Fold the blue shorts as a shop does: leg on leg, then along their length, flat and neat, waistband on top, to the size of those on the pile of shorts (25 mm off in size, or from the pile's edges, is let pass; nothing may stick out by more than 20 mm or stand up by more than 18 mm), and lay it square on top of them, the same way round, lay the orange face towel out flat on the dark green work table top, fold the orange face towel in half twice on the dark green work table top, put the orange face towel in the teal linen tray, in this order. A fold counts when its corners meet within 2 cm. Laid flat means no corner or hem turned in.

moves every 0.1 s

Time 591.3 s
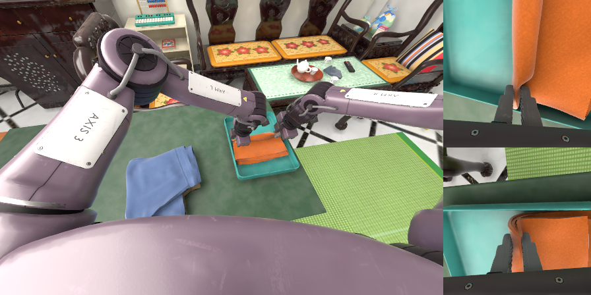C558 R567644360495595530517530406012e611542287 L519644351494595530517531406009e464536310 E502558

R498506505 L498507504502500500500
R498506504502500500500 L497507504e500512502
R499505503 L498505502501500500500
R500503502 L499503501e499510501
R499501500
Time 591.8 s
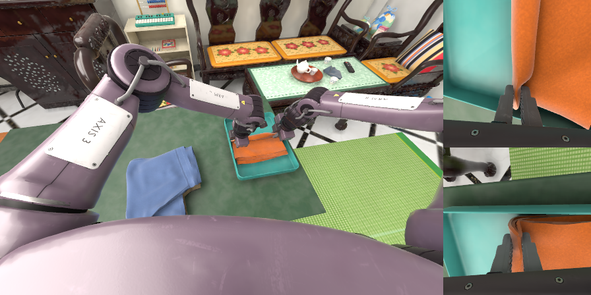C558 R566648362494595532517532407012e610544288 L519648353495595532517533407009e463542311 E502558

R499500499 L499500500
hold
hold
R499501500 L499501499
R499502499 L499502498e498508501
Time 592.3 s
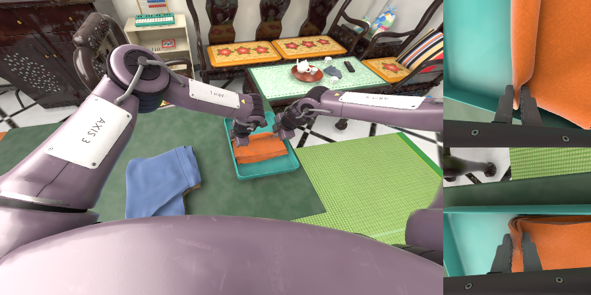C558 R566647362494595532517533407012e610544288 L519647354494595532517532407009e463542311 E502558

R499503499500500500500 L499503498500500500500
R500504499498500500500 L499504498498500500500e498510501
R500504499497500499500 L499504499497500499500
R500505498496500499515 L499504499496500499514
R500505498497500499503 L499504499497500499503
